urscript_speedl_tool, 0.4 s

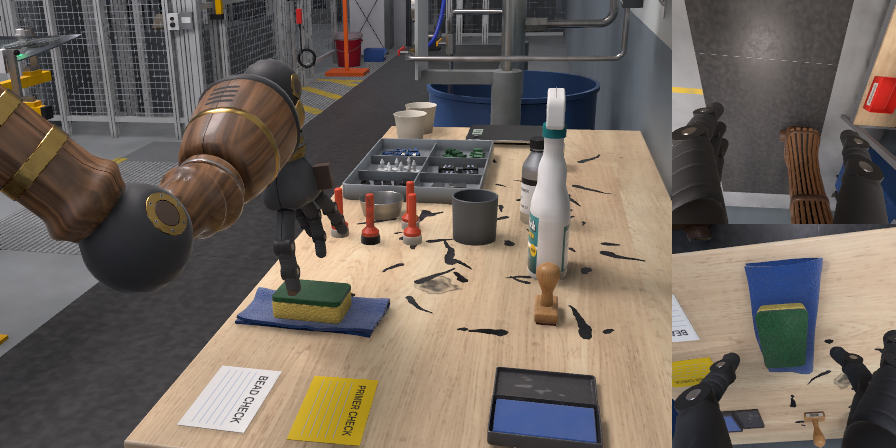R -53 397 970, 15 99 -4, 27 -1 96, 104, tips 0 -61 145, 23 102 129, 0 60 146, -23 102 129. L -729 289 1340, 0 100 0, 97 0 -25, 126, tips 0 76 145, 23 -74 147, 0 -74 147, -23 -74 147. Camera 1378, -1 33 94, 100 4 0

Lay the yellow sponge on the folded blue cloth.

speedl(in_tool([-0.011, -0.004, -0.112, 0.00, -0.01, 0.00]), a=5) # right
rq_move(41) # right
set_thumb([0.000, 0.000, 0.000]) # right
set_index([0.000, 0.000, 0.000]) # right
set_middle([0.000, 0.000, 0.000]) # right
set_ring([0.000, 0.000, 0.000]) # right
speedl(in_tool([0.000, 0.003, 0.000, 0.00, 0.00, 0.00]), a=5) # left
rq_move(0) # left
set_thumb([0.000, 0.000, 0.000]) # left
set_index([0.000, 0.000, 0.000]) # left
set_middle([0.000, 0.000, 0.000]) # left
set_ring([0.000, 0.000, 0.000]) # left
